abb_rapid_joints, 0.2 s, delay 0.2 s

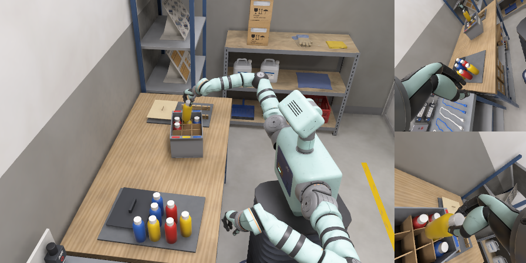R joints 67 112 -68 98 82 -75 94, 434 -636 293, 11 -18 -98, 55 -81 21, 25, tips 13 16 104, 18 53 105, 3 54 105. L joints 28 100 1 120 147 -79 1, 362 280 341, 5 -4 -100, -50 86 -6, 12, tips 12 -27 105, 17 -52 105, 4 -51 106. Torso joints 302. Base. Camera 554 993 1307, -8 -80 -60, -99 11 -1
T_ROB_R: MoveAbsJ [67.4,111.7,-68.2,98.3,82.3,-75.1,94.4], vmax, fine, tool0;
T_ROB_R: g_MoveTo 25.0;
T_ROB_R: Set_thumb [12.8,15.6,104.4];
T_ROB_R: Set_index [17.5,52.9,105.2];
T_ROB_R: Set_middle [3.5,53.6,105.3];
T_ROB_L: MoveAbsJ [27.9,99.8,1.3,120.2,147.5,-79.1,0.8], vmax, fine, tool0;
T_ROB_L: g_MoveTo 11.8;
T_ROB_L: Set_thumb [12.1,-27.1,104.8];
T_ROB_L: Set_index [17.5,-51.6,105.4];
T_ROB_L: Set_middle [3.5,-51.5,105.6];
Set_torso [302.4];
Set_base [0.0,0.0,0.0];

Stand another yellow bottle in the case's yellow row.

T_ROB_R: MoveAbsJ [63.9,110.6,-70.4,99.5,77.1,-70.8,98.3], vmax, fine, tool0;
T_ROB_R: g_MoveTo 10.3;
T_ROB_R: Set_thumb [13.7,31.4,100.7];
T_ROB_R: Set_index [17.7,42.3,101.4];
T_ROB_R: Set_middle [3.7,49.4,103.9];
T_ROB_L: MoveAbsJ [27.6,99.8,1.5,120.2,147.5,-79.1,0.7], vmax, fine, tool0;
T_ROB_L: g_MoveTo 11.7;
T_ROB_L: Set_thumb [12.1,-26.9,104.9];
T_ROB_L: Set_middle [3.6,-51.5,105.6];
Set_base [0.0,0.1,0.0];
